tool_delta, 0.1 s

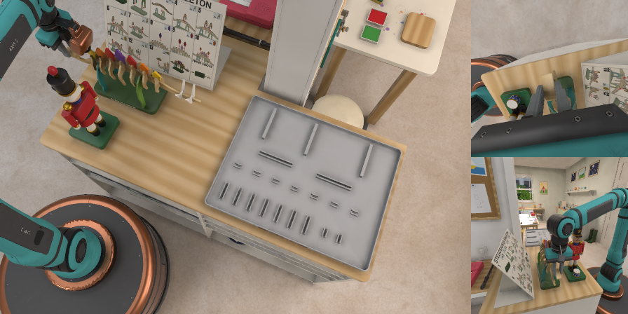R -516 976 717, 0 100 0, 39 0 92, 21. Base. Camera 1146, 1 94 34, 100 -1 0

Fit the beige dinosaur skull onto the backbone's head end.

R500500502500500500479 B500500500
